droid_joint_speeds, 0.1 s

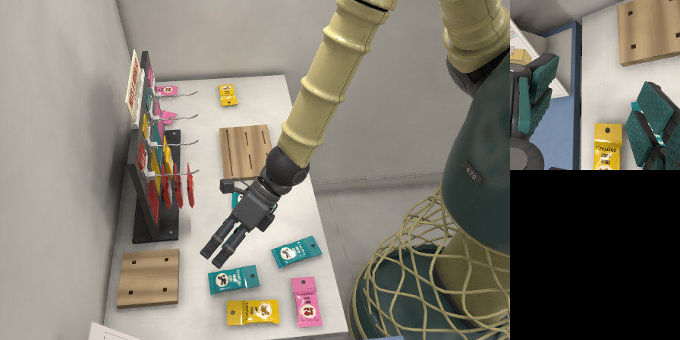R joints 144 -8 14 119 -1 23 55, 779 -13 187, 70 23 -68, -37 -70 -61, 74. Torso joints 605. Base. Camera 836 439 951, -19 -63 -75, -96 28 0

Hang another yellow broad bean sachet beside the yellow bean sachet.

[-0.15, -0.09, 0.15, -0.33, -0.19, -1.26, -0.18, 0.34, 0.000, 0.000, 0.000, 0.00]
